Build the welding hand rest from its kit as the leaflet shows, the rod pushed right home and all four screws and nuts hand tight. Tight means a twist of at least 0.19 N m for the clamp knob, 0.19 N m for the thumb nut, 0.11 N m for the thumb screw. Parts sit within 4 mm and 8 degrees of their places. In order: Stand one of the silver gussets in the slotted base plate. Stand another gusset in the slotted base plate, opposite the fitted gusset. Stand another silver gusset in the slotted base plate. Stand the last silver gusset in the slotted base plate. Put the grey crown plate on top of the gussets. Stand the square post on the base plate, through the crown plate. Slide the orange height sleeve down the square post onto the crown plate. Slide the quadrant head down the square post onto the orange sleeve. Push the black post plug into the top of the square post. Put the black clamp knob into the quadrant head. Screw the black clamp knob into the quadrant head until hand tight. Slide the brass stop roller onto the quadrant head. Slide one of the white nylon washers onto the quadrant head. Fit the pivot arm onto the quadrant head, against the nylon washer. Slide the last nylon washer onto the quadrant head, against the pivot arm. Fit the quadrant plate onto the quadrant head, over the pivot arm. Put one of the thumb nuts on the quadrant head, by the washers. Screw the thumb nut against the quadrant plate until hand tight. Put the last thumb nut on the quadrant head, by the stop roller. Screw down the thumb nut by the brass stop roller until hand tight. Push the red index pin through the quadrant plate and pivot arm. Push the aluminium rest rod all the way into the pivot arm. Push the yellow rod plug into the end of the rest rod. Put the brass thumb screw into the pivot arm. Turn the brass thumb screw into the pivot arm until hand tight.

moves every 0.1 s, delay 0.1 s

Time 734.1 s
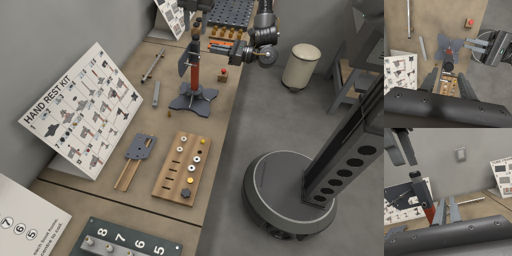C550 R516635467405505531531499595010e565577503 L500609450499600500595501468047e532525398

R499518506499495484500 L486497458
R500517505499494484500 L486497459
R501517505498493484500 L486497460
R502516504498492485500 L486497460
R503516502497491485500 L486497459e498494470
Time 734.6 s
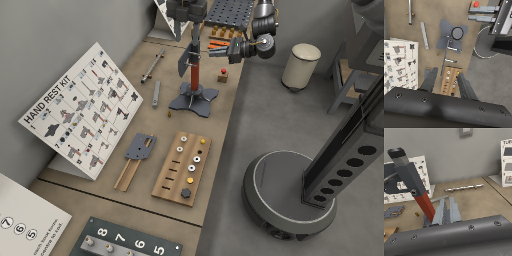C550 R516643470408531522521494598010e569581520 L493608430500600501595501468047e529522382

R502514499497490486500 L487497457
R503513498496489486500 L489498457
R504513496496488487500e524521530 L494508458
R505512497495487488500e525522527 L501521460499499500500
R504509496495486490500e521516522 L504531462
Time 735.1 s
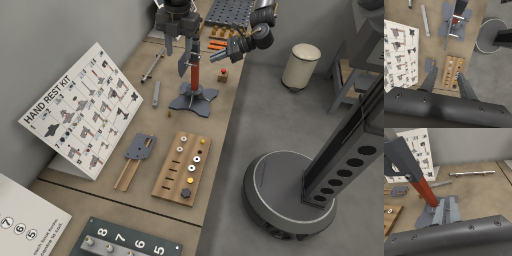C550 R518650469415553504503496600010e580591536 L489609409500600501595501468047e528521366

R504508495495486491500 L504534461500499500500
R504505493494486492500 L503533460e498524462
R504504492493486493500 L504533458500499500500
R504503492493485494500 L504532458
R504501492493484496500 L505531460500499500500e503524465
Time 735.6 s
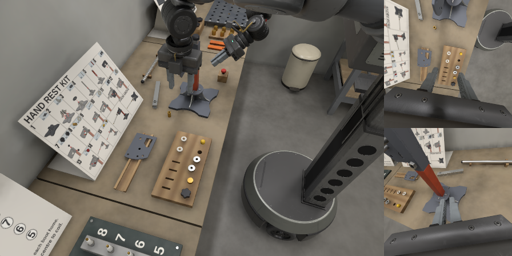C550 R520654466425563480479507598010e587595545 L490625390500600500595500470047e527531348

R503499493492485497500 L506531461
R503498493492485499500 L505531461500499500500e506526467
R502495493492485500500 L504532460500499500500
R502494493492484502500 L505533460
R501491494491485503500 L506533460500499500500e510526471
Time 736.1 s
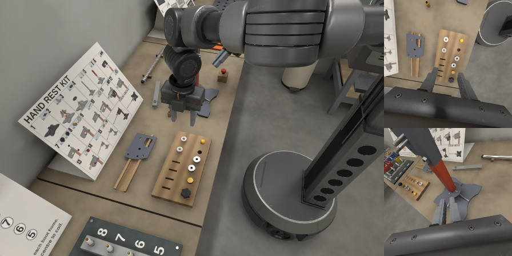C550 R521653463436561454456519588010e591592551 L493641371500600500596500471047e530543332

R502491495491485504500 L506532462
R502491497491486506500 L505531461500498500500
R502490498492486507500 L504529461
R502490499491487508500 L505531460e513523477
R501488500491487509500e507501504 L506532461
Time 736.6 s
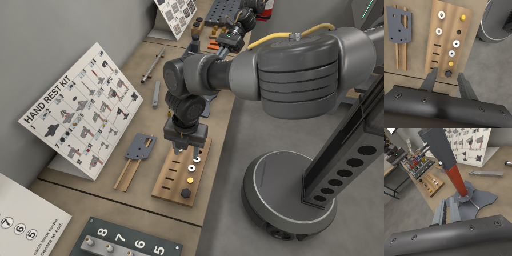C550 R522648461445548432434526571010e595593555 L495656352500600501596500473047e535553319

R502490501492488510500 L503531469e508521487
R501488502492488510500 L498527479
R502490504492489511500 L496526487
R501487506491489512500 L496524490
R503490506492491513500 L497525490
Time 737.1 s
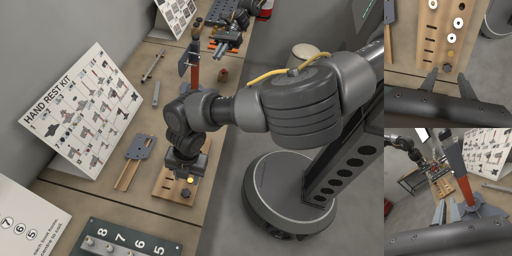C550 R522643462454529416418522553010e598595557 L495670340500600501596500473047e538563314

R503490506492491513500 L497525489
R504491507493492513500 L498517492
R505490509493492514500 L499508496
R506492509493492514500
R506492509493493513500
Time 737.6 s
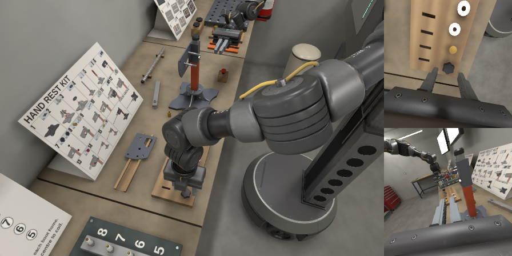C550 R524638465463509408408508538010e601599557 L494679336500600501596500473047e537569316

R504495506495496509500
hold
L500500500500499500500
hold
hold
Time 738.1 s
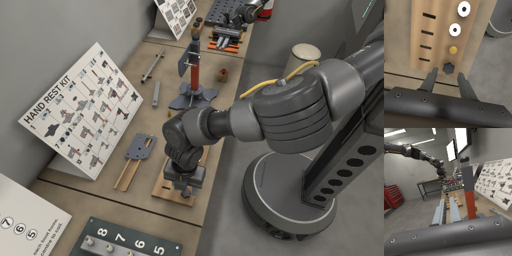C550 R525636467467500406406500533010e602601556 L494678336500600501596500474047e537569316

L501504501500500500495
L501508501
L501511501499501500500
L501510500
L501510500
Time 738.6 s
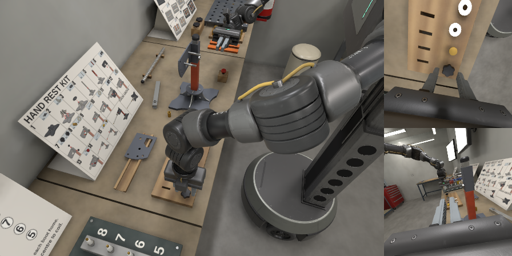C550 R525637467467500406406500533010e602601556 L495681337500600500596500473042e537570317

L501509500
L501510501
L500509501
L500506501
L500502500
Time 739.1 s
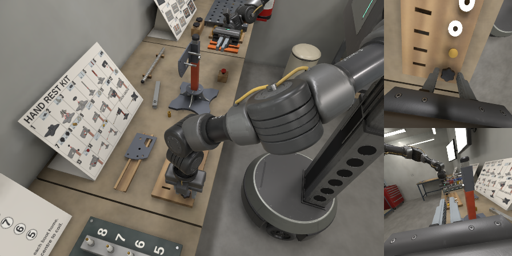C550 R525637467467500406406500533010e602601556 L495686337500600500596500473042e536574319

hold
hold
hold
L500500500500500500472
hold
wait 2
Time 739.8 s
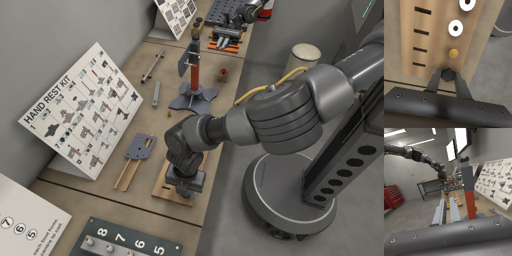C550 R525637467467500406406500533010e602601556 L495686337500600500596500473031e536574319

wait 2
L500497500
L500494500
L500491500
L500491500
L500491500
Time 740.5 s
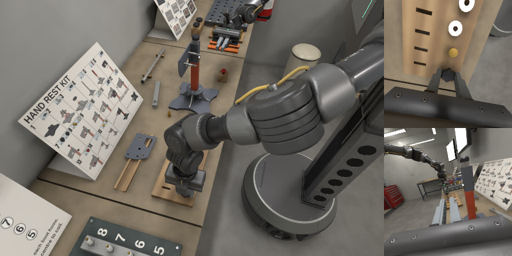C550 R525637467467500406406500533010e602601556 L495685337500600500596500473031e536573318

L500491500
L500491500
L500491501
L501485503e501488497
L502478506
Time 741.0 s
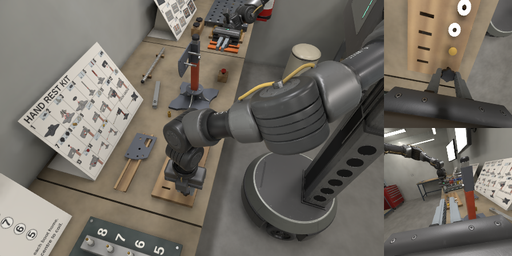C550 R525637467467500406406500533010e602601556 L495680337500600500596500473031e537570317

L503473508
L504472509
L504472509
L504473509
L503473509
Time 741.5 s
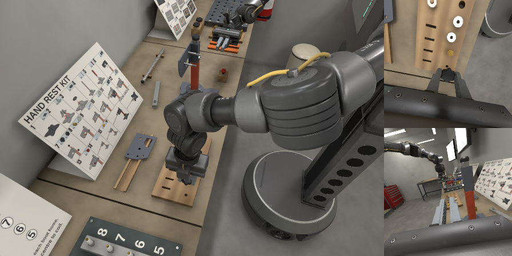C550 R525637467467500406406500533010e602601556 L496668340500600500596500473031e538563314

L503475509
L502483506
hold
hold
hold
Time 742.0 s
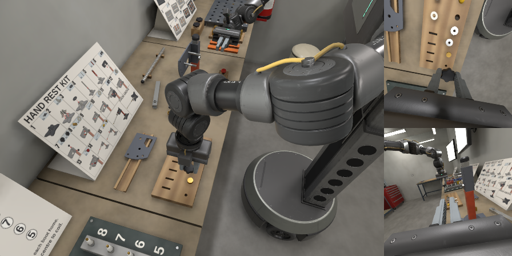C550 R525637467467500406406500533010e602601556 L497659344500600500596500473031e539558312

hold
L498496503502500507500
L497492507504500513500
L497488508506500517500
L496488507506501518500e523498474
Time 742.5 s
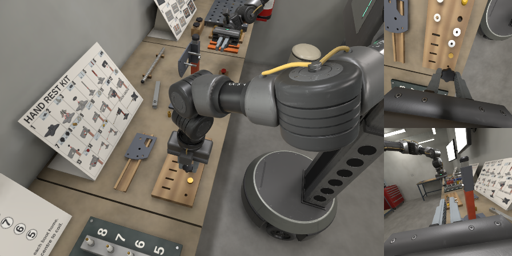C550 R525637467467500406406500533010e602601556 L496658345492600502596508473031e542558309

L496488507506501518500
L496488508506501517500
L496488508506500517500
L496487508506500517500
L497487508505501518500
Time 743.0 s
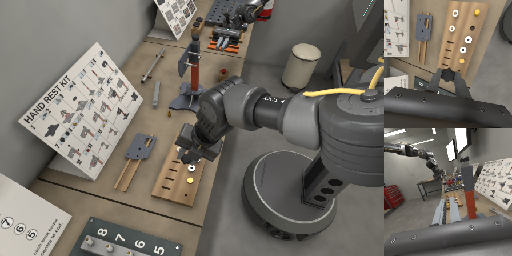C550 R525637467467500406406500533010e602601556 L494652348464593511589538474031e553558297

L497487508505501518500
L497486507506501518500
L497486507506501517500
L497486507506501517500
L497487508506501517500
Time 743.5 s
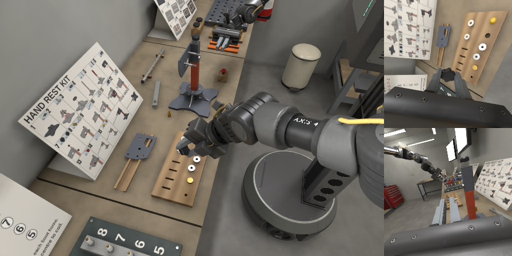C550 R525637467467500406406500533010e602601556 L493645352439577519574564478031e564561289

L497487507506500518500
L497486507506500518500
L498485507506501518500
L498485509505501518500
L504490520505501517500
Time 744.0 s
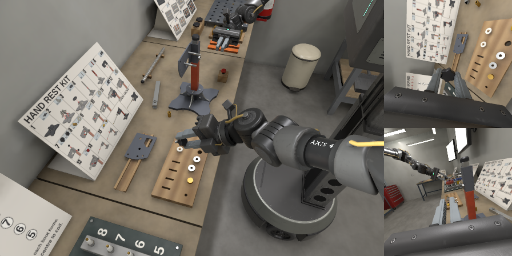C550 R525637467467500406406500533010e602601556 L491639355420554526552584484031e569565287

L510496531505501515500
R500500501 L514499539505500514500
L514500540504500514500
L516500540504500514500e480557534
L516500539504500514500e492561533
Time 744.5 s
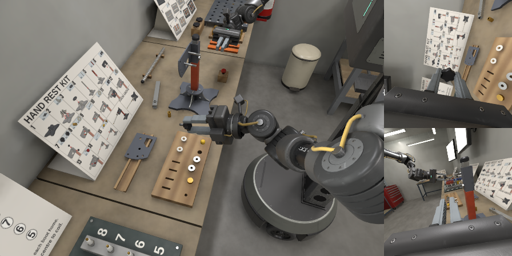C550 R525637467467500406406500533010e602601556 L495636369410531530530595491031e559580296

L518500539505500514500e502564532
L518500539505501514500e514565530
L519500539505501515500e524565528
L518500537505500513500e529559527
L514499529510499507500e527544521
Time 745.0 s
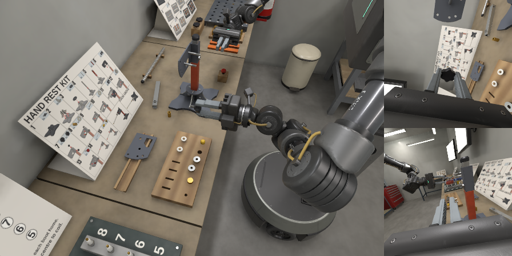C550 R525637467467500406406500533010e602601556 L503636387406508532508600497031e561609310

L509500521516500499500e523530513
L506500515520500495500e520521507
L505500513520501493500e521519506
L505500512520501493500e522518506
L505500512520501493500e522518507
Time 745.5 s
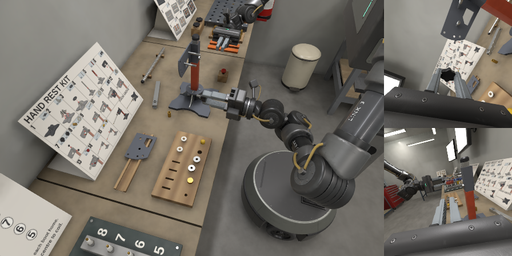C550 R525636467467500406406500533010e602601556 L508636398405500532507597523031e573625317

L505501513520500493500e523518509
L504501512520500493500e523518511
L504500512520500494500
L505500512520500494500
L505500512519500493500
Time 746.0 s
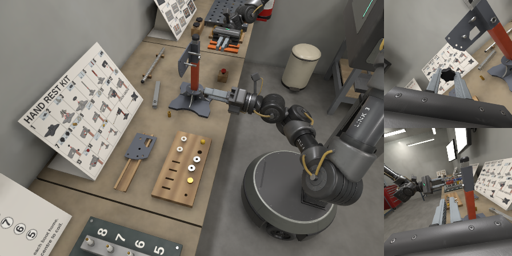C550 R525637467467500406406500533010e602601556 L510636404405500532518583553031e583633321

L505501512519500493500
L505500512520500493500
L505500512520500493500
L505500512520500493500
L504500512520500493500
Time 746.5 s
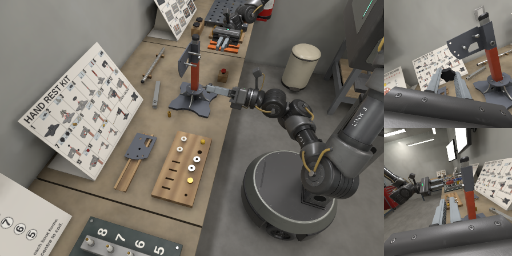C550 R525636467467500406406500533010e602601556 L512636410405500532526558577031e586638327

L504500513520500494500
L504500513519500494500
L505500513519501493500e501505512
L504500512520501493500
L504500512520500493500
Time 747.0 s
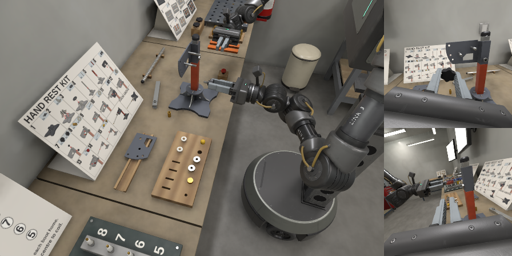C550 R525636467467500406406500533010e602601556 L514636416405500532531526591031e588642334

L504500511520500493500
L505500511520500493500
L504500512520500493500
L503500513520500493500
L503500513520500494500e501504513
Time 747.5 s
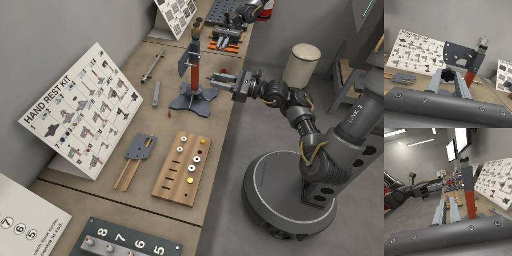C550 R525636467467500406406500533010e602601556 L516636421405500532532490594031e590644340

L503500512520500494500
L503500512519500493500
L503500512519500493500
L504500513520500493500
L504500513520500493500
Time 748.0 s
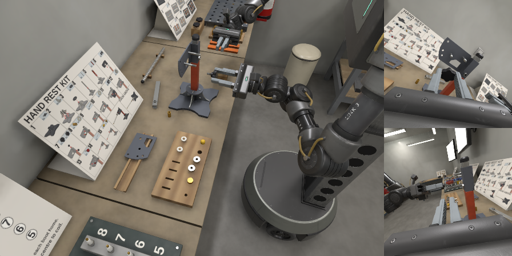C550 R525637467467500406406500533010e602601556 L517636427405500532529457585031e592647346

L503500511519500494500
L502499507512500496500
hold
hold
hold
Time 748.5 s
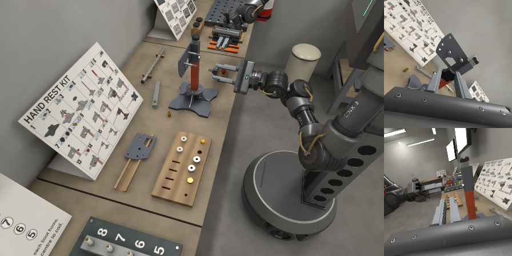C550 R525637467467500406406500533010e602601556 L519636432405500532524435572031e594648351

L500500500
L500500501502500500500
L501500505508500497500
L502500509515500495500e500502509
L503500512519500493500
L504501513520500493500
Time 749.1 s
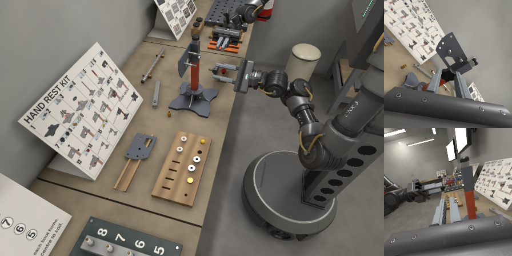C550 R525637467467500406406500533010e602601556 L519636433405500532522428565031e595649353

L504500512519500493500
L504500512520500494500
L503499512520500494500
L503500513520501493500
L503499513519501493500
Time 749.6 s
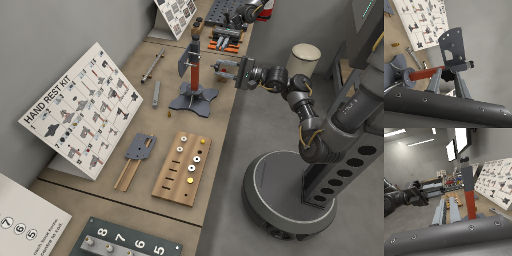C550 R525636467467500406406500533010e602601556 L520636439405500531513408537031e597650359

L503500512520500493500e502502512
L503500512520500493500
L503500512519500494500
L502499508512500496500
hold
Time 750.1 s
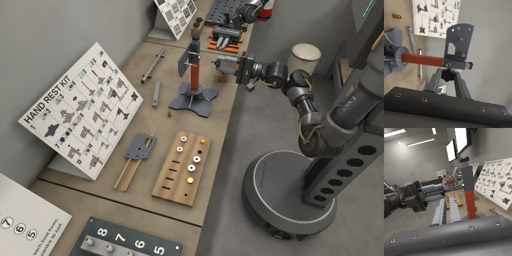C550 R525637467467500406406500533010e602601556 L522636446405500532502400505031e599651366

L500500500
hold
hold
L498500500507500498500
L496500501514500495500
